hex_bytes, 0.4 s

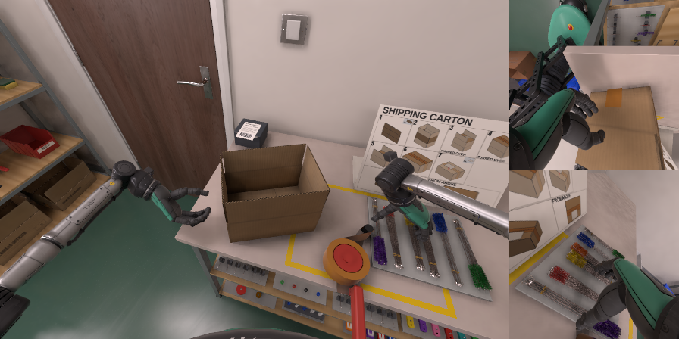R 416 557 314, -4 100 1, 96 4 -28, 96, tips 15 -11 123, 21 104 125, 4 105 125, -13 105 122, -27 100 104. L -143 505 352, 99 3 16, -6 -84 54, 36, tips 15 -21 124, 21 -72 125, 4 -72 125, -12 -73 122, -28 -74 109. Base. Head 0 45. Camera 1433, 0 72 69, 100 0 0

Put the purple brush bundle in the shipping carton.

80176A8067AC8AF8235C98018C08028007228047FF72B7FE80172C80680676A825800800800800800800A0B800800800800800800800800800800800800800800800800800800800800
